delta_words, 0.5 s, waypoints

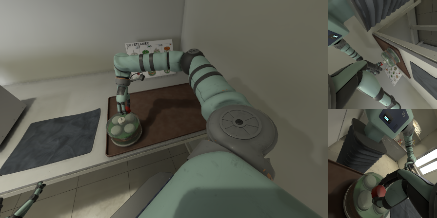R -177 389 360, 0 100 0, -18 0 -98, 29, tips 13 19 104, 18 60 105, 4 62 105. L -419 408 36, -34 21 91, -94 0 -35, 81, tips 13 10 103, 18 -89 104, 3 -90 105. Base. Head -44 47. Camera 1548, 0 73 68, 100 -1 0

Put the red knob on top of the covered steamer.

R left 26 near 38 ccw 16 close 14t502514497i499491498m499495499 L right 0t500500500i500500500m500500500 B500500500 E502500
